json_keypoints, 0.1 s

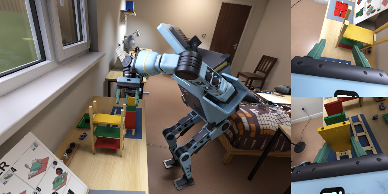R 513 -42 101, 26 81 -52, 95 -30 0, 59. L 603 180 241, 22 67 -71, 95 -31 0, 76. Base. Camera 749 785 581, -33 -84 -44, -94 32 10
{"right": {"points": [481.6, -139.7, 163.1, 475.6, -30.2, 100.4, 550.5, -54.1, 100.7]}, "left": {"points": [576.0, 98.9, 325.3, 648.1, 164.6, 240.6, 557.3, 194.5, 240.5]}, "base": [0.0, 0.0, 0.000]}

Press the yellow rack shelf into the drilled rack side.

{"right": {"points": [481.1, -142.5, 159.1, 479.9, -34.5, 96.5, 545.2, -55.4, 96.7]}, "left": {"points": [576.3, 98.9, 325.2, 648.1, 164.7, 240.4, 557.3, 194.5, 240.5]}, "base": [0.0, -0.1, 0.000]}
